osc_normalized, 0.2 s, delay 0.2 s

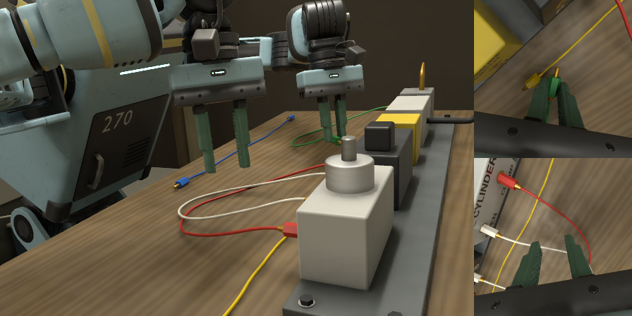R 538 -325 111, 11 -13 -98, -77 -64 0, 32. L 587 -1 65, 11 -14 -98, -80 -60 0, 14. Base. Camera 804 -784 263, -46 84 -27, 89 45 -9

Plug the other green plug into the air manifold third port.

[0.000, 0.000, 0.000, 0.000, 0.000, 0.000, 0.41, 0.006, 0.094, 0.001, 0.008, 0.007, 0.194, 0.99, 0.000, 0.000, 0.000]
